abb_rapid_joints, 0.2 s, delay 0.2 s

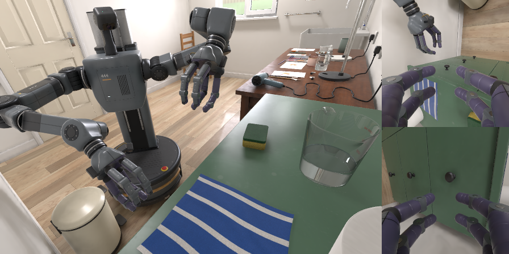R joints 87 28 -94 95 56 -37 39, 795 135 723, 57 57 -59, 42 41 81, 37, tips 22 -27 176, 22 28 176, -22 28 176, -22 -27 176. L joints -19 104 44 108 122 -70 -17, 647 341 921, 45 -45 -77, -54 55 -64, 36, tips 23 28 176, 22 -28 176, -22 -28 176, -22 28 176. Torso joints 294. Camera 1178 256 1160, -85 10 -52, 16 98 -8
T_ROB_R: MoveAbsJ [87.1,28.2,-94.2,95.0,56.1,-36.8,39.0], vmax, fine, tool0;
T_ROB_R: g_MoveTo 36.6;
T_ROB_R: Set_thumb [22.1,-27.4,176.2];
T_ROB_R: Set_index [22.1,28.3,175.7];
T_ROB_R: Set_middle [-22.1,27.6,176.1];
T_ROB_R: Set_ring [-22.1,-27.2,175.9];
T_ROB_L: MoveAbsJ [-19.4,103.9,44.0,108.1,121.7,-69.6,-16.7], vmax, fine, tool0;
T_ROB_L: g_MoveTo 36.3;
T_ROB_L: Set_thumb [22.5,27.9,176.1];
T_ROB_L: Set_index [22.1,-27.7,175.7];
T_ROB_L: Set_middle [-22.1,-28.4,175.5];
T_ROB_L: Set_ring [-22.1,27.7,175.8];
Set_torso [294.3];

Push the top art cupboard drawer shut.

Stop;
